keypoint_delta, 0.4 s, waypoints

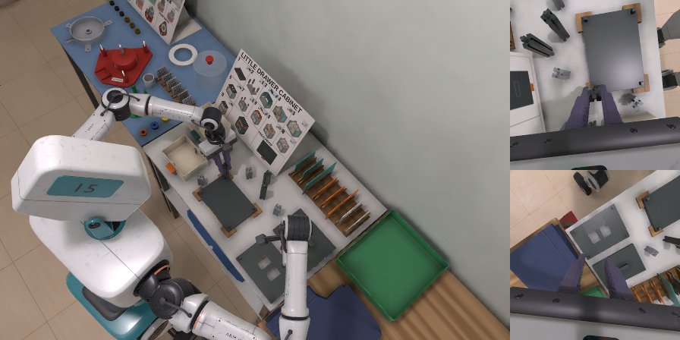R 147 1159 302, 0 100 0, 1 0 100, 40. L -48 1314 673, 16 97 -20, -78 0 -63, 21. Base. Camera 1402, 4 89 45, 100 -5 0

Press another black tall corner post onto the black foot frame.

R500500501500500499500500499 L499503499484499487520499516 B500500500
